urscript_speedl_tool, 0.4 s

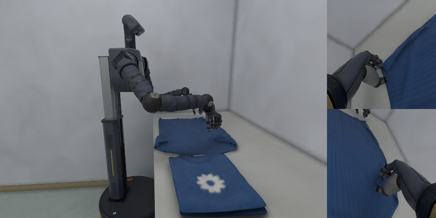R 284 360 994, 3 100 4, 63 -5 78, 32, tips 15 23 124, 21 71 125, 4 70 125, -12 71 121, -28 73 109. L 293 385 1451, 3 100 0, -100 3 -6, 32, tips 15 -24 124, 21 -70 125, 4 -70 125, -13 -71 122, -28 -73 109. Base. Camera 447, 0 23 97, 100 2 0

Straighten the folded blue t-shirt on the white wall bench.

speedl(in_tool([-0.038, -0.017, -0.001, -0.02, -0.01, 0.09]), a=5) # right
rq_move(169) # right
set_thumb([0.000, 0.000, 0.000]) # right
set_index([0.000, 0.000, 0.000]) # right
set_middle([0.000, 0.000, 0.000]) # right
set_ring([0.000, 0.000, 0.000]) # right
set_little([0.000, 0.000, 0.000]) # right
speedl(in_tool([0.003, -0.022, -0.001, 0.00, 0.00, 0.00]), a=5) # left
rq_move(171) # left
set_thumb([0.000, 0.000, 0.000]) # left
set_index([0.000, 0.000, 0.000]) # left
set_middle([0.000, 0.000, 0.000]) # left
set_ring([0.000, 0.000, 0.000]) # left
set_little([0.000, 0.000, 0.000]) # left
set_base([0.000, 0.000, 0.000])
